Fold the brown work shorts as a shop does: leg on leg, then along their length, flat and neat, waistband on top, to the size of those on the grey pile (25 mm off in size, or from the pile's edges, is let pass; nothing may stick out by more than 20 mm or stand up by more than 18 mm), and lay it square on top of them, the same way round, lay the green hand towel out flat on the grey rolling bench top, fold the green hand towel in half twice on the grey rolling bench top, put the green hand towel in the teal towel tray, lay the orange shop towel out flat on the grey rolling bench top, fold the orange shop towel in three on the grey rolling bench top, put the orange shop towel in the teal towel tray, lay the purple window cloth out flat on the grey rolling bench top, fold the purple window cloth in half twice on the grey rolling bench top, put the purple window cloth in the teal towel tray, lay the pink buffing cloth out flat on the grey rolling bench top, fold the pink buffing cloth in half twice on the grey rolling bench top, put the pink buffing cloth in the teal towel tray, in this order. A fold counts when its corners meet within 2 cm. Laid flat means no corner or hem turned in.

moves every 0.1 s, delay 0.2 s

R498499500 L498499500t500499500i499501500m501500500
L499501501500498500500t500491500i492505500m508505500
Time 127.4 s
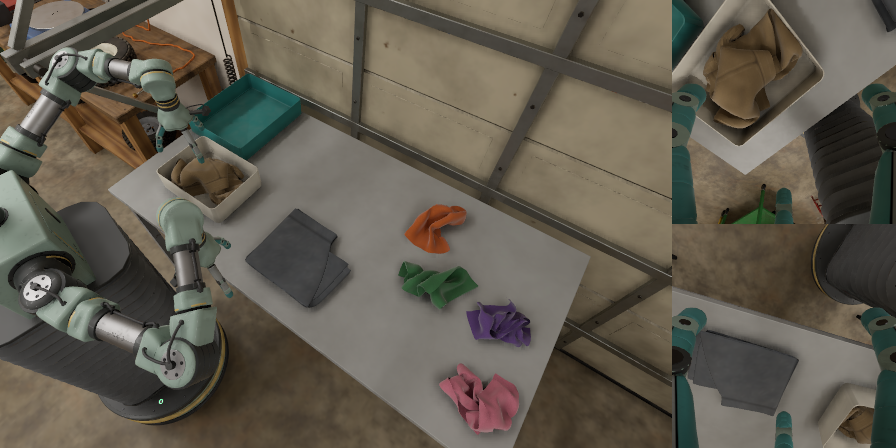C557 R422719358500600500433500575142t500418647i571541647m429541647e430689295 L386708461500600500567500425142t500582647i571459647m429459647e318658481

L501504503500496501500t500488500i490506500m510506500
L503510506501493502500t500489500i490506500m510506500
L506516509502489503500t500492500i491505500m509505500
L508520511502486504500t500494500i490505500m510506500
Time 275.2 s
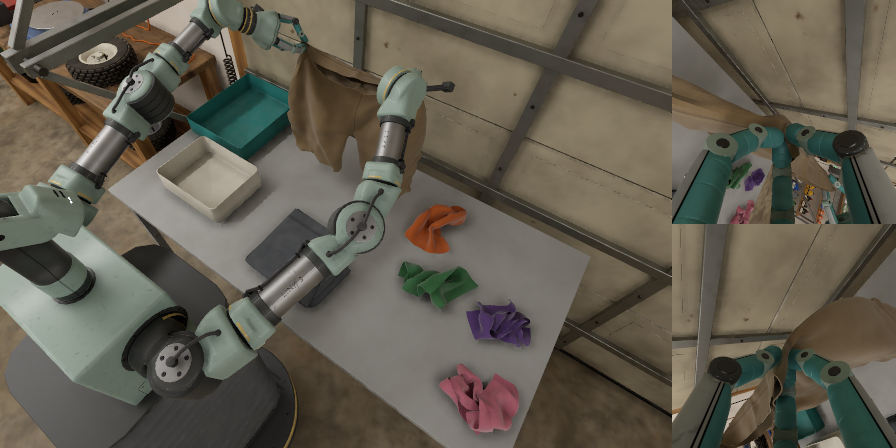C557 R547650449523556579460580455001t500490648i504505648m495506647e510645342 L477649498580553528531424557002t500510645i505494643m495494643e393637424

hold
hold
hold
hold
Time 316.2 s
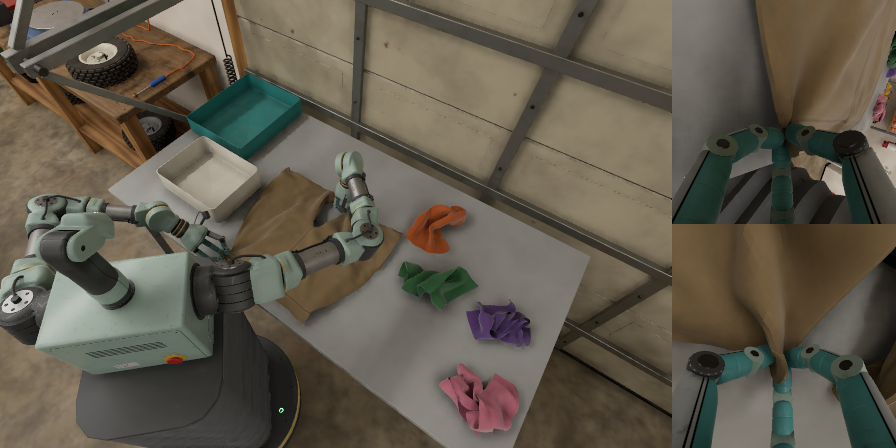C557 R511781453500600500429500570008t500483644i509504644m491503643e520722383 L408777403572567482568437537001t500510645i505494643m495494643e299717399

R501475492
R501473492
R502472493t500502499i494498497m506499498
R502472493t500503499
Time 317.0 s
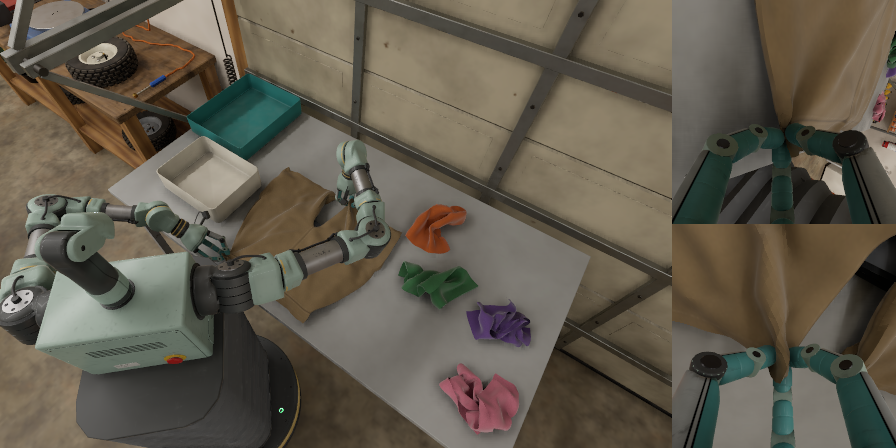C557 R513764449501600500429500570006t500485644i509504644m492503644e524712379 L408777403572567482568437537001t500510645i505494643m495494643e299717399

R499491497
R499495498t500503499
hold
hold
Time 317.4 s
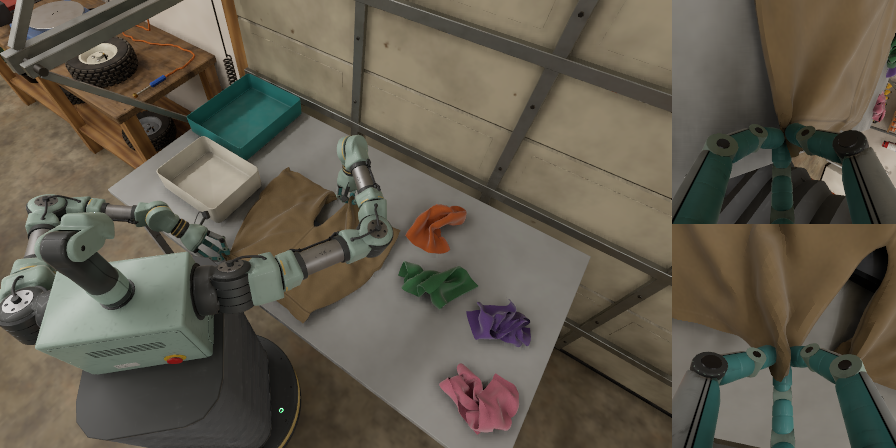C557 R513759448501600500429500570006t500485644i509504645m492503644e525710379 L408777403572567482568437537001t500510645i505494643m495494643e299717399

Ri492497497m506498497
R498500500
R498503503t500503499
R497507506m507498497
R497511510i492497496
R497516513t500504499
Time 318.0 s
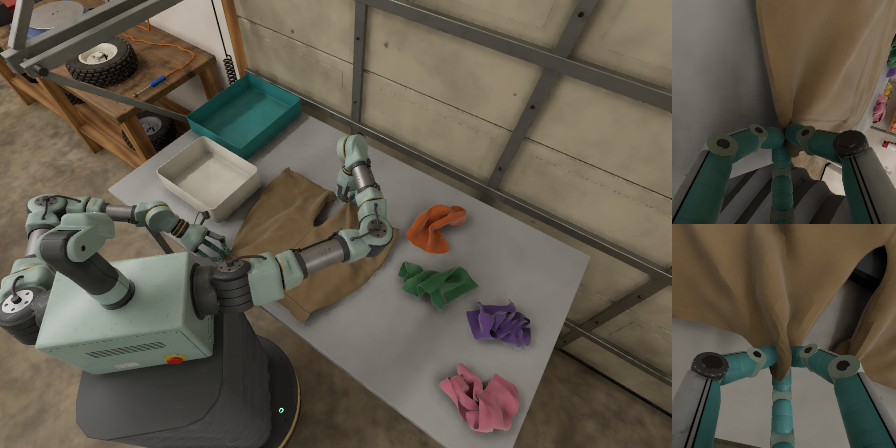C557 R513760449500600500429500570006t500485645i509504645m492502644e524711380 L408777403572567482568437537001t500510645i505494643m495494643e299717399

R496520515
R497522514m508498497
R497523513t500504498
R498523512i491496496
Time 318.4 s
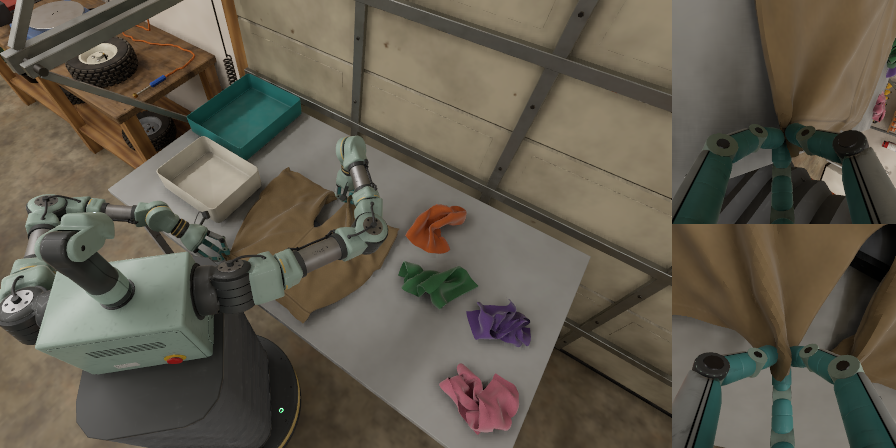C557 R512766454500600500429500570006t500486645i509504645m492502645e520715385 L408777403572567482568437537001t500510645i505494643m495494643e299717399

R498521510
R498518507
R499514504m508497496
R499509501
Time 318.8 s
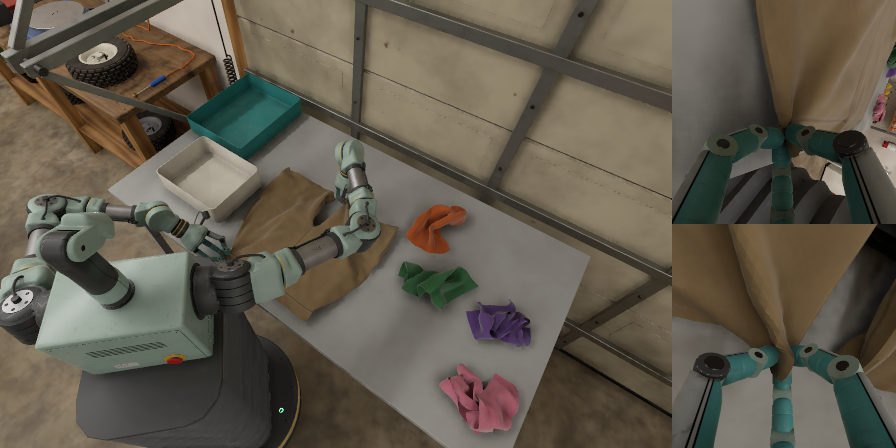C557 R511775458500600500429500570005t500486645i509504646m492502645e517720388 L408777403572567482568437537001t500510645i505494643m495494643e299717399

R500504500
R499500499t500504499
Ri490496495
hold
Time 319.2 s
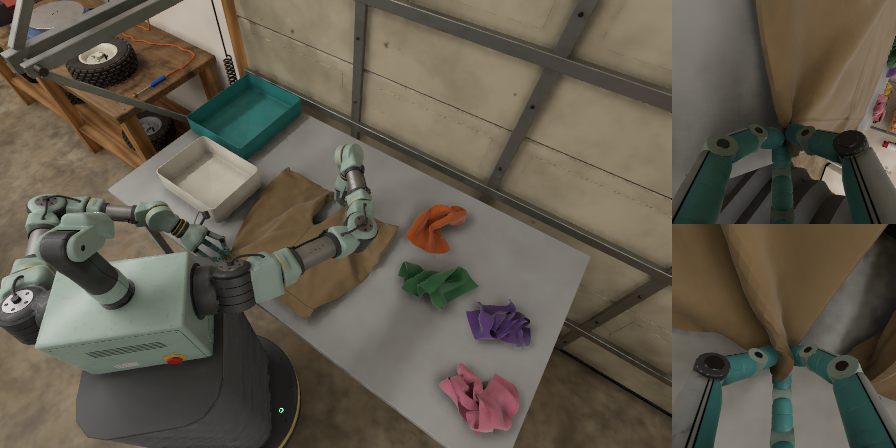C557 R511779459500600500429500570005t500486645i509504646m492502645e516721388 L408777403572567482568437537001t500510645i505494643m495494643e299717399

Rt500505498m509497496
hold
Rt500502499i493497496m506499497
Rt500491501i505504499m493506500
Rt500480501i518512500m480514501
Rt500477501i523515501m476516501
Rm480513501
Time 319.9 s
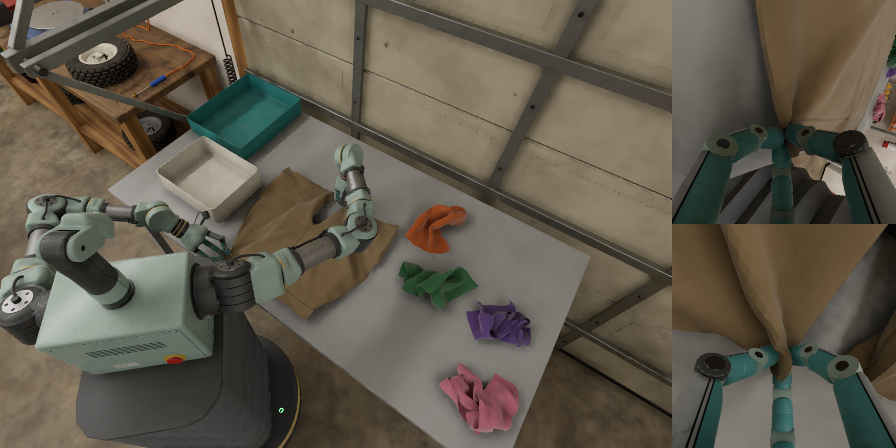C557 R511779459500600500429500570011t500482646i511505646m490504645e516721389 L408777403572567482568437537001t500510645i505494643m495494643e299717399

Rt500493500m489506500
hold
hold
hold
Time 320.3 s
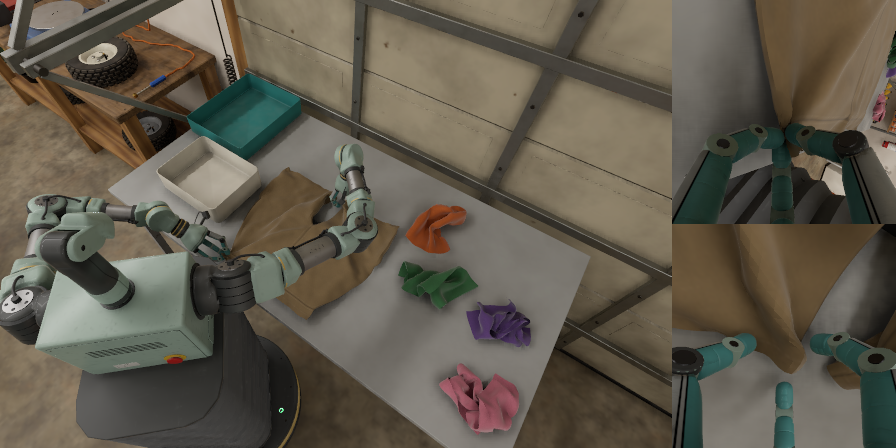C557 R511779459501600500429500570057t500463646i532518647m469518647e516721389 L408777403572567482568437537001t500510645i505494643m495494643e299717399

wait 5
R499496499
R499493499
R498488500
R497484500
R495480502e499488507
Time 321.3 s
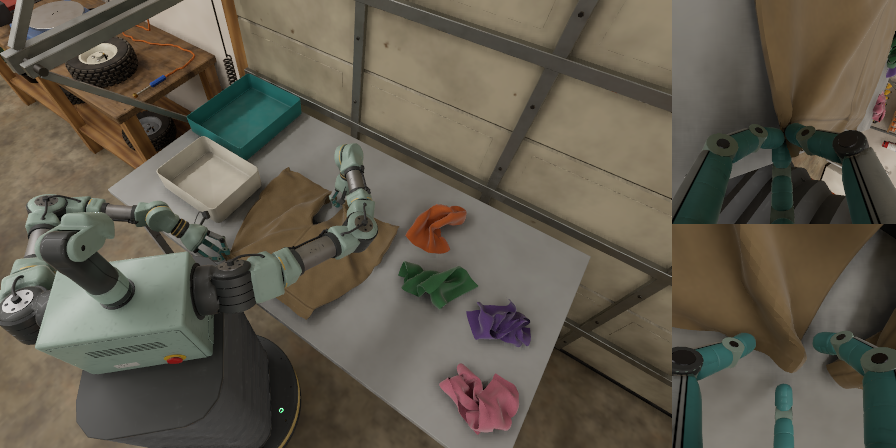C557 R511778459500600500429500570060t500463646i533519647m467519646e516721389 L408777403572567482568437537001t500510645i505494643m495494643e299717399

R494477503
R492475505
R490476507
R488478508
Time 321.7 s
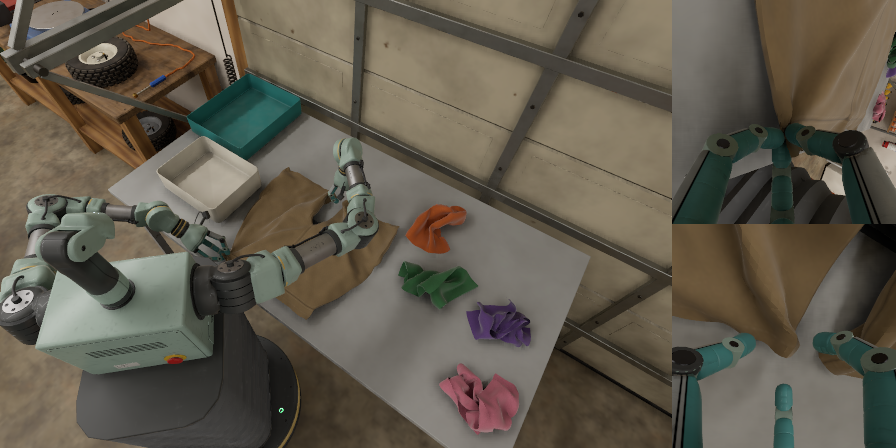C557 R510772460501600500429500570060t500463646i533519647m467519646e517717390 L408777403572567482568437537001t500510645i505494643m495494643e299717399

R488480509e491487515
R487481509
R487483509
R487486507
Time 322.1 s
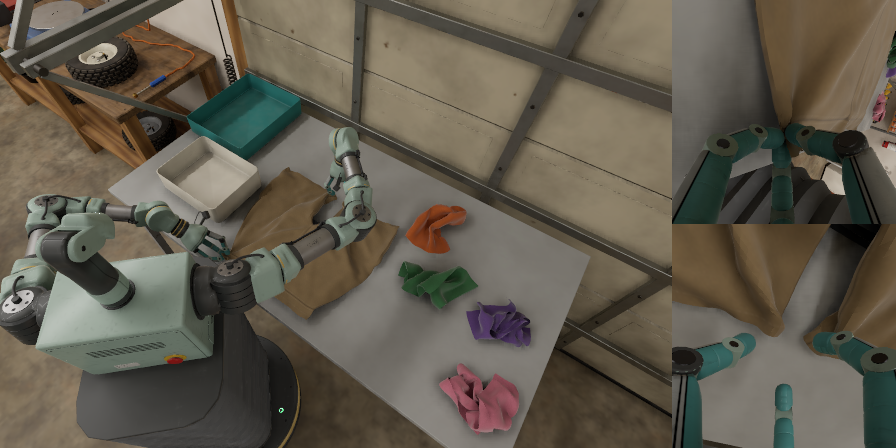C557 R506764464501600500429500570060t500463646i533519647m467519646e514712395 L408777403572567482568437537001t500510645i505494643m495494643e299717399

R490489505e493492510
R492491503
hold
hold
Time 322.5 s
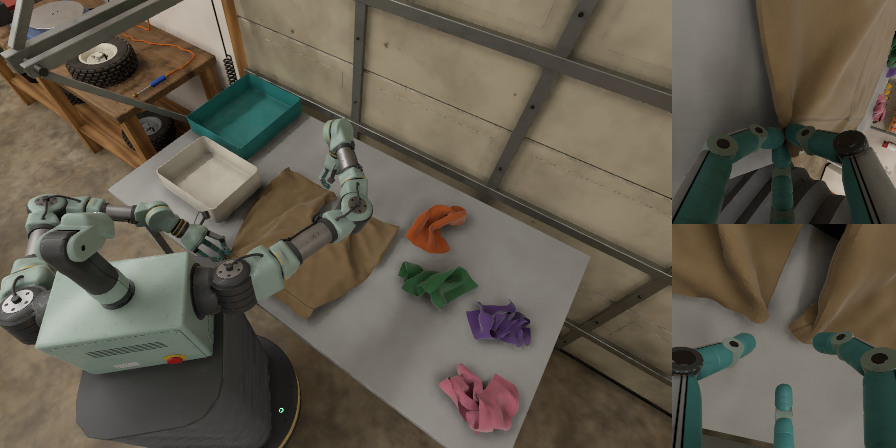C557 R502759467501600500429500570060t500463646i533519647m467519646e512709397 L408777403572567482568437537001t500510645i505494643m495494643e299717399

hold
hold
R493499503501499500500t500498500i501501500m499501500
R486499507
R476499513502498500500
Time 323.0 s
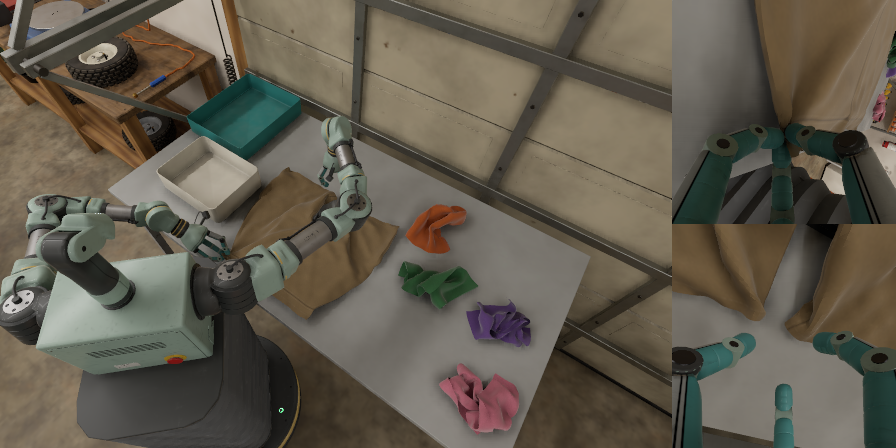C557 R501759467500600500429500570060t500463646i533519647m467519646e512708398 L408777403572567482568437537001t500510645i505494643m495494643e299717399

R468499517503498499500
R460500522504496499500e477500521
R455500524504496499500
R453501525504496499500
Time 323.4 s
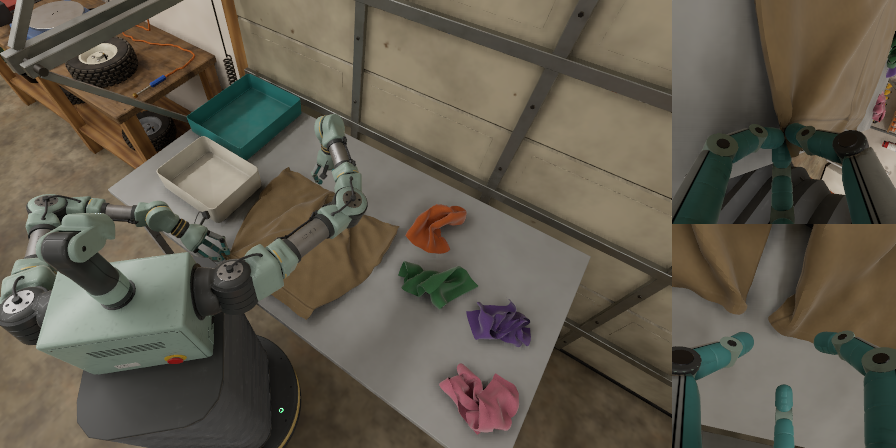C557 R493759473501600503427499569062t500461646i534520647m466519646e506709403 L408777403572567482568437537001t500510645i505494643m495494643e299717399

R453504524504496499500
R453505525505496500500e467501524
R453505526505496500500
R454507525505495499500
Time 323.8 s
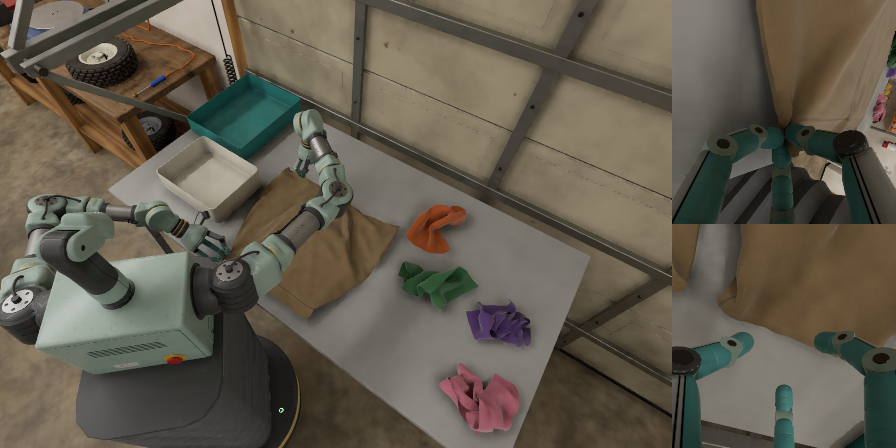C557 R476761482502600507424497565062t500461646i534520647m466519646e495710412 L408777403572567482568437537001t500510645i505494643m495494643e299717399

R455512523505495499500
R458515520505496499500e464507517
R463516516504497500500
R471513512504497500500
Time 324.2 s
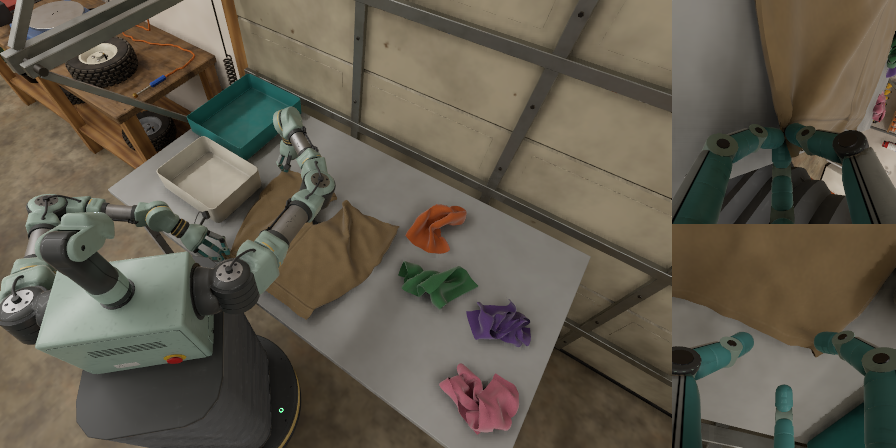C557 R459765492502599513420493560062t500461646i534520647m466519646e483711419 L408777403572567482568437537001t500510645i505494643m495494643e300717399

R479510507
R488505503
hold
hold
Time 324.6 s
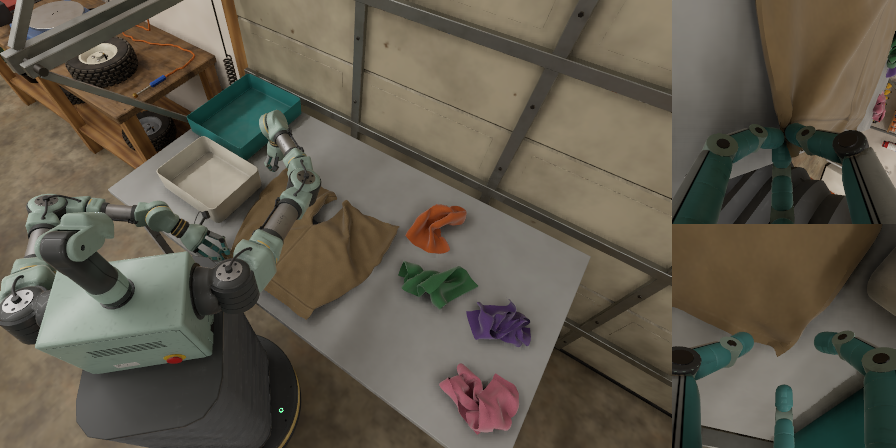C557 R449770497501599517418491557062t500461646i534520647m466519646e476713421 L408777403572567482568437537001t500510645i505494643m495494643e300717399

hold
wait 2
R499501499500499499500
R499503500499499499500
R498508501498499500500
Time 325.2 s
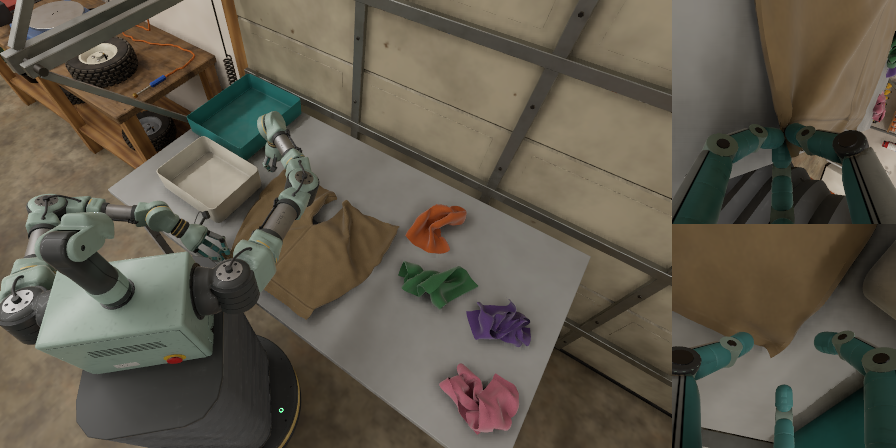C557 R449770497501598517418491557062t500461646i534520647m466519646e476714421 L408777403572567482568437537001t500510645i505494643m495494643e300717399

R498511502497500500500
R497513502497500500500
R497512502497500500500
R498510501
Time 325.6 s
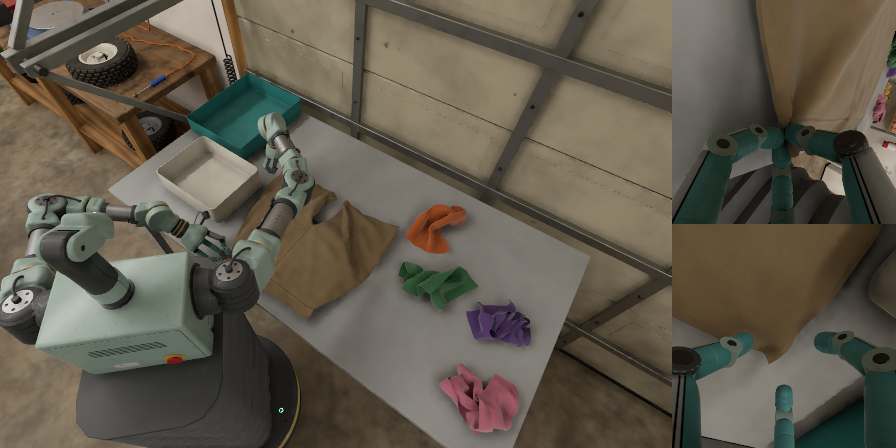C557 R448774498501599514418493556062t500461646i534520647m466519646e473714422 L408777403572567482568437537001t500510645i505494643m495494643e300717399

R499507500498500500500
R500504498
R500500498
hold
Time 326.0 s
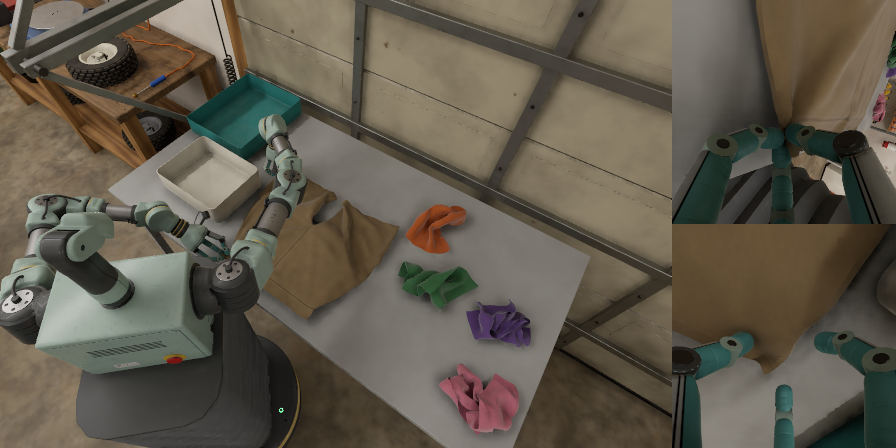C557 R448778499501599511418495556062t500461646i534520647m466519646e467715424 L408777403572567482568437537001t500510645i505494643m495494643e300717399

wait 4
R499498497
hold
hold
hold
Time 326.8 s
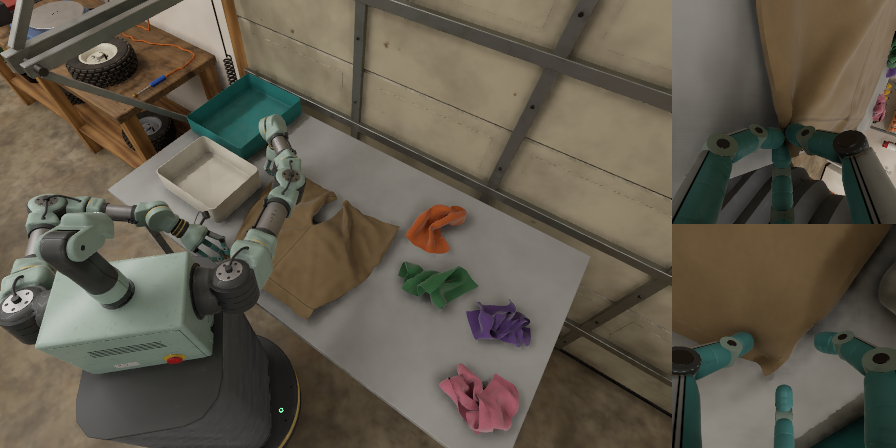C557 R448778499501599511418495556062t500461646i534520647m466519646e466715424 L408777403572567482568437537001t500510645i505494643m495494643e300717399

hold
R499500498
R499502498
R498503498
R499504498
R499504498
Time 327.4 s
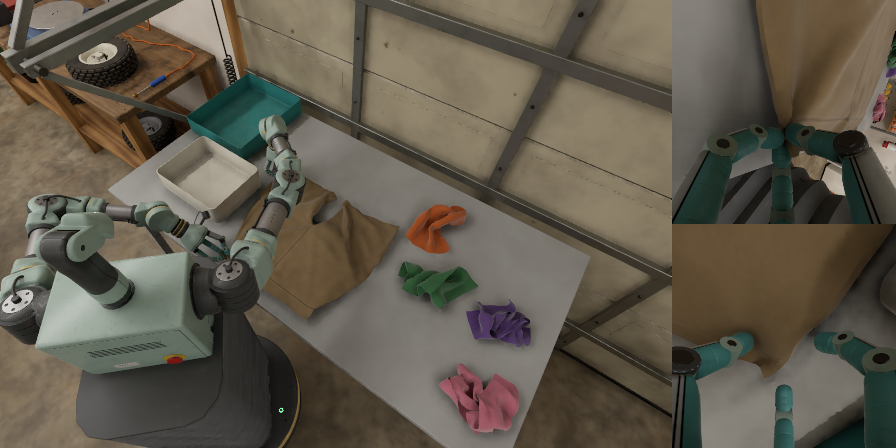C557 R448779499501599511418495556062t500461646i534520647m466519646e466716424 L408777403572567482568437537001t500510645i505494643m495494643e300717399

R499504498
R499503498
R499503498
hold
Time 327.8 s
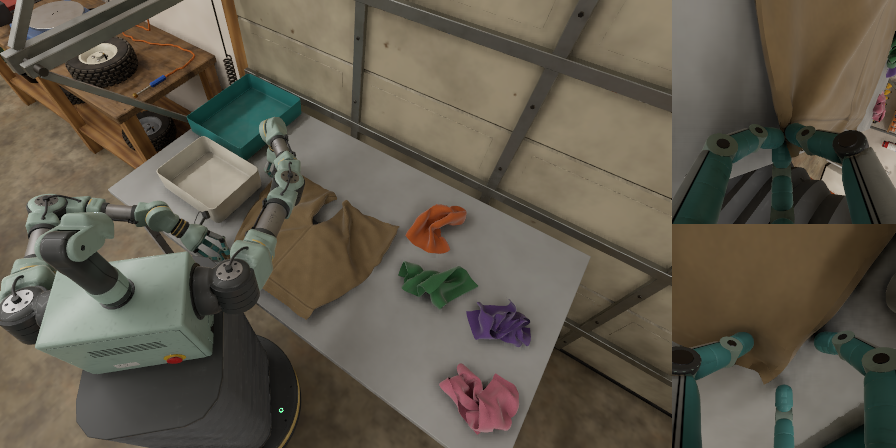C557 R448781499501599511418495556062t500461646i534520647m466519646e465717424 L408777403572567482568437537001t500510645i505494643m495494643e300717399

R500498497
hold
R500498498
hold
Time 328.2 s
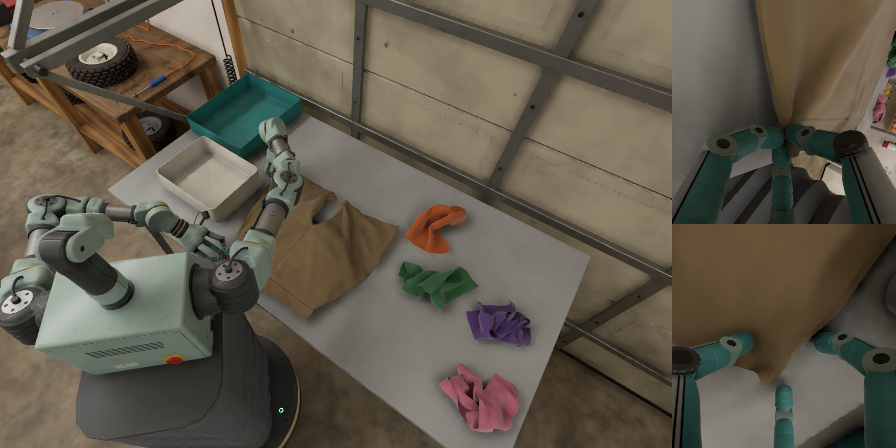C557 R448781499502599511418495556062t500461646i534520647m466519646e465717424 L408777403572567482568437537001t500510645i505494643m495494643e300717399

Rt500500501
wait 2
Rt500506500i495497500m504498500
R500499497
Rt500506500i495497500m504498500
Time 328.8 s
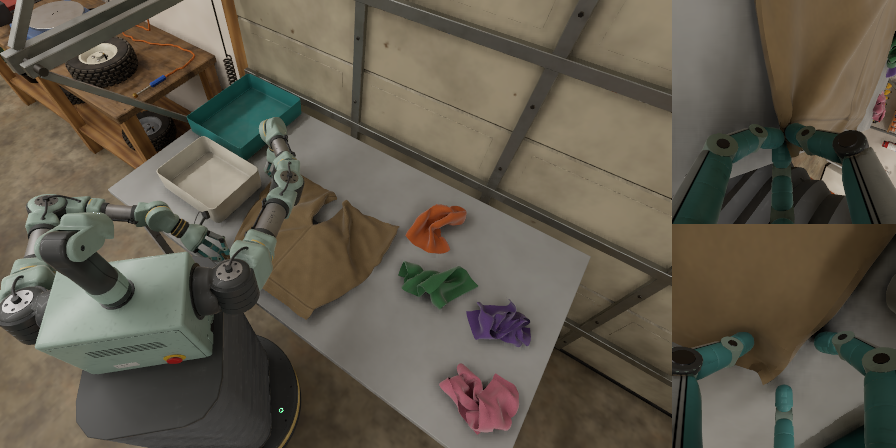C557 R448781499502599511418495556061t500462647i533519647m467519646e465717424 L408777403572567482568437537001t500510645i505494643m495494643e300717399

Rt500506500i495497500m504497500
Rt500506500i495497500m504498500
Rt500506500i495497500m504498500
R499499498t500506500i495497500m504498500
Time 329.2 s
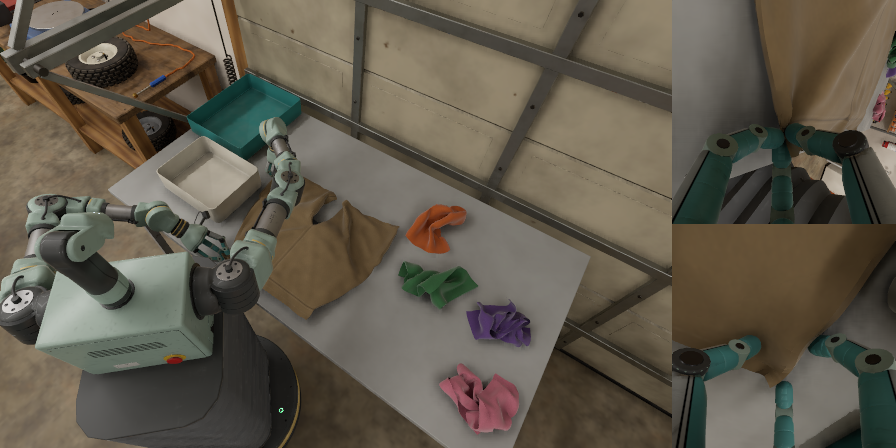C557 R448781499502599511418495557047t500470647i527516647m472516646e465717424 L408777403572567482568437537001t500510645i505494643m495494643e300717399

Rt500506500i495497500m504498500
Rt500506500i495497500m504497500
Rt500506500i495497500m504497500
R499499497t500506500i495497500m504497500
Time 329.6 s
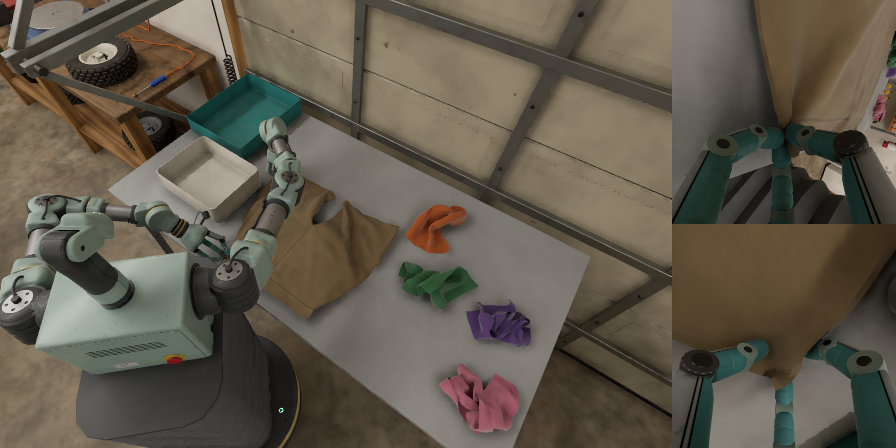C557 R448781499502599511418495556036t500476647i522513647m476514646e465717424 L408777403572567482568437537001t500510645i505494643m495494643e300717399

Rt500506499i495497499m504498500
Rt500506499i495497499m504498500
R499499498t500506500i495497500m504498500
R499499498i496497500m504498500
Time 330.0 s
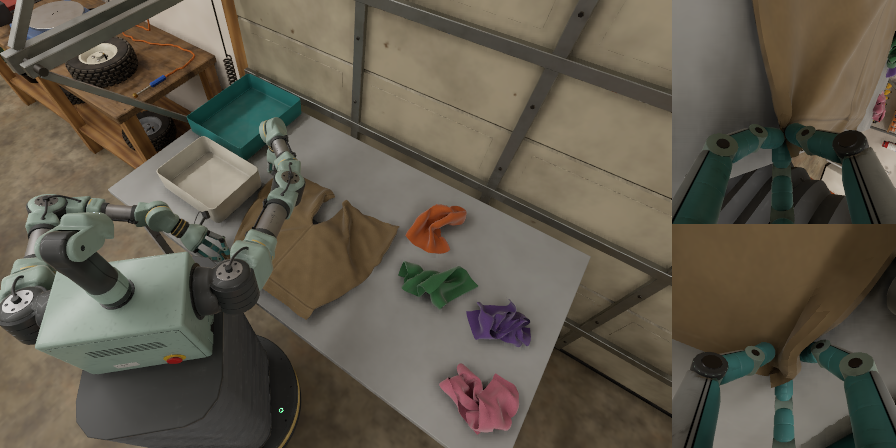C557 R448782498501599511418495556022t500483647i516510647m481511647e465717424 L408777403572567482568437537001t500510645i505494643m495494643e300717399

Rt500505500i496497500m504498500
R499500497t500506500i495497500m504497500
Rt500506500i495497500m504497500
Rt500506500i495497500m504497500
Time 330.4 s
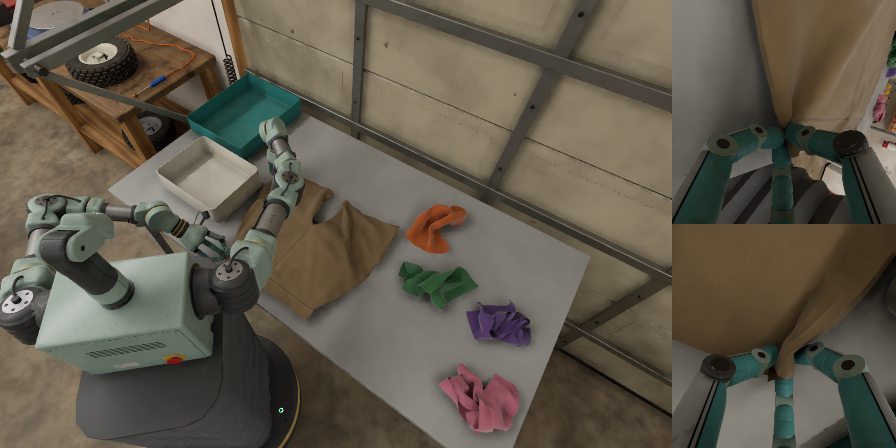C557 R448782498501599511418495556014t500488647i512507647m485509647e465717424 L408777403572567482568437537001t500510645i505494643m495494643e300717399

R499501498t500501499i494496499m505497500
Ri494495499m505497500
R499502498i493494498m506496499
Ri498497498m507496498
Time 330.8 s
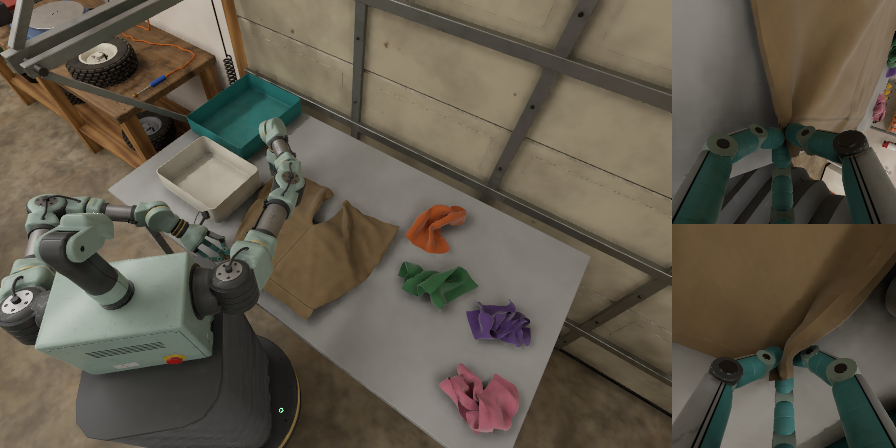C557 R447781498501599511418495556007t500490647i508506648m488507648e465717424 L408777403572567482568437537001t500510645i505494643m495494643e300717399

Rm508495498
Rt500503498i494496497m505497497
Rt500507497i490493495m509495495
Rt500510495i486491492m513493492
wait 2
Rt500509496
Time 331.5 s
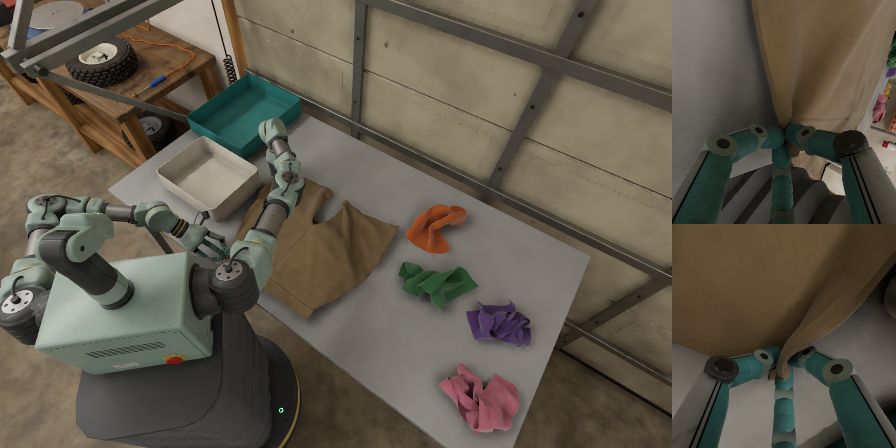C557 R447782498501599511418495556005t500490647i507505648m490506648e465717424 L408777403572567482568437537001t500510645i505494643m495494643e300717399

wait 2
R503498496t500512494i482489489m517490490 L501496498
R505493494t500514493i480488487m519489488 L502493498501502500500
R508486492 L504488497502503500500
R509479491 L504485496502504501500
R509471491500500501500 L504481496503505501500
R508467491 L503479497503505501500
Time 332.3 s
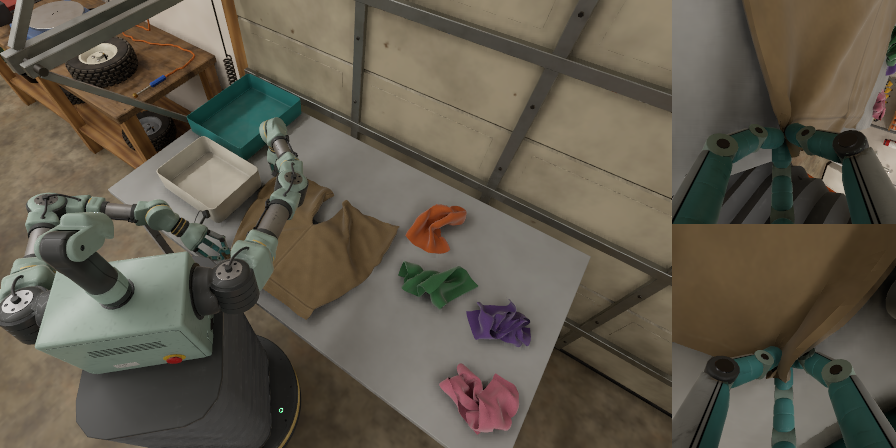C557 R449779497502599511418495556003t500490647i506505648m490505648e471716422 L409775403572567481569436534001t500510645i505494643m495494643e301714400

R506465493 L503478497504506501500
R504466494 L502478497504506501500
R503467495 L501477497504507501500
R501467496 L499477499503507501500
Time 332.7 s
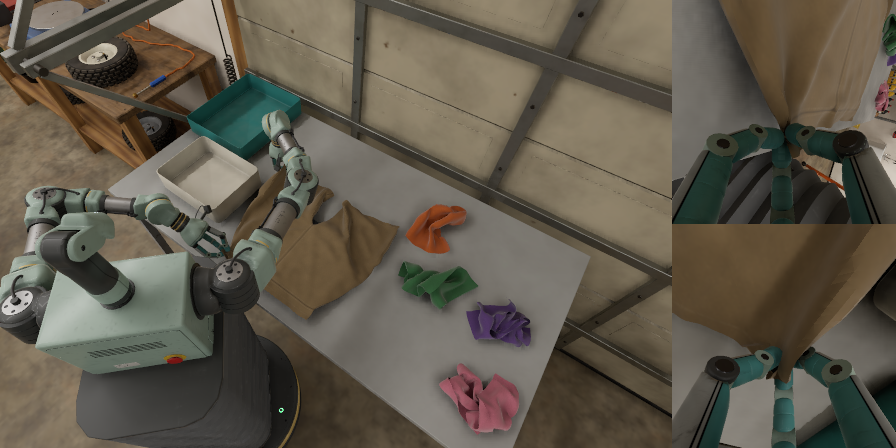C557 R452770495501599511418494556003t500490647i506505648m490505648e476712421 L410769402570569479572436528001t500510645i505494643m495494643e302710402

R498466498 L496478501504507501500
R495467500501500499500 L493480504504508501500
R492469502502500498500 L488483506504508501500
R489473504 L484485508504507501500
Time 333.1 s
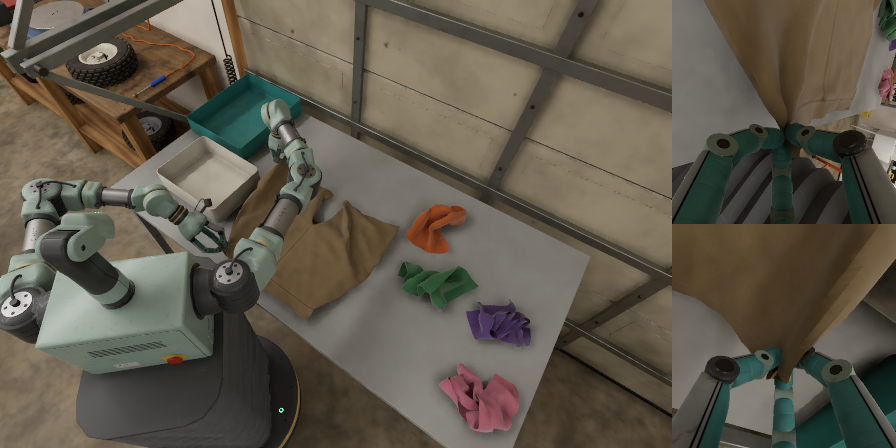C557 R453757494501599511418494556003t500490647i506505648m490505648e478703422 L410760402566571476575436517001t500510645i505494643m495494643e303703403

R490478504501500498500 L484488507503505501500
R491484502501500499500 L488491506502504501500
R495490500 L493494503
R498495499 L497497501501501500500
